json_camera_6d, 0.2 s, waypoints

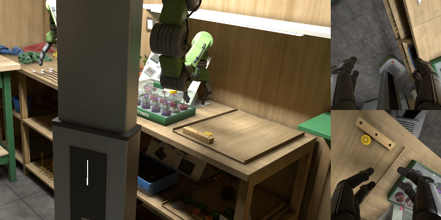R 134 -45 1639, -8 94 33, -98 -13 12, 52, tips 18 -34 147, 18 34 146, -18 34 147, -18 -34 147. L -509 -226 1755, -7 94 33, 93 -5 36, 126, tips 18 74 147, 18 -74 147, -18 -74 147, -18 74 147. Base. Camera 1473, 8 -94 -33
{"right": {"position": [0.134, -0.045, 1.639], "rotation": [-0.157, 0.319, -0.935, -0.984, -0.128, 0.122], "gripper": 0.052, "thumb": [0.018, -0.034, 0.147], "index": [0.018, 0.034, 0.146], "middle": [-0.018, 0.034, 0.147], "ring": [-0.018, -0.034, 0.147]}, "left": {"position": [-0.509, -0.226, 1.755], "rotation": [-0.354, -0.335, 0.873, 0.932, -0.052, 0.358], "gripper": 0.126, "thumb": [0.018, 0.074, 0.147], "index": [0.018, -0.074, 0.147], "middle": [-0.018, -0.074, 0.147], "ring": [-0.018, 0.074, 0.147]}, "base": [0.000, 0.000, 0.000]}

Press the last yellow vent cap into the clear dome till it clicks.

{"right": {"position": [0.145, -0.030, 1.627], "rotation": [-0.309, 0.289, -0.906, -0.948, -0.165, 0.271], "gripper": 0.053, "thumb": [0.018, -0.035, 0.147], "index": [0.018, 0.034, 0.146], "middle": [-0.018, 0.034, 0.147], "ring": [-0.018, -0.034, 0.147]}, "left": {"position": [-0.510, -0.226, 1.755], "rotation": [-0.354, -0.335, 0.873, 0.932, -0.051, 0.358], "gripper": 0.126, "thumb": [0.018, 0.074, 0.147], "index": [0.018, -0.074, 0.147], "middle": [-0.018, -0.074, 0.147], "ring": [-0.018, 0.074, 0.147]}, "base": [0.000, 0.000, 0.000]}
